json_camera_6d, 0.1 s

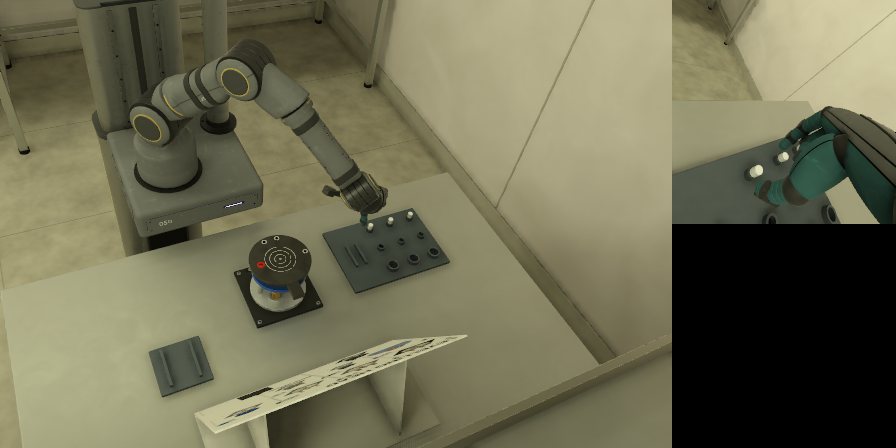R 81 -22 1386, -8 60 79, 58 -62 53, 27, tips 13 11 104, 13 67 105, 5 36 62. Base. Camera 1085, 12 -65 -75
{"arm": {"position": [0.081, -0.022, 1.386], "rotation": [-0.813, -0.501, 0.295, 0.576, -0.620, 0.533], "gripper": 0.027, "thumb": [0.013, 0.011, 0.104], "index": [0.013, 0.067, 0.105], "middle": [0.005, 0.036, 0.062]}, "base": [0.000, 0.000, 0.000]}

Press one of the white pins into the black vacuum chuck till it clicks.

{"arm": {"position": [0.086, -0.021, 1.396], "rotation": [-0.819, -0.490, 0.297, 0.568, -0.629, 0.531], "gripper": 0.028, "thumb": [0.013, 0.011, 0.105], "index": [0.013, 0.067, 0.105], "middle": [0.005, 0.036, 0.062]}, "base": [0.000, 0.000, 0.000]}
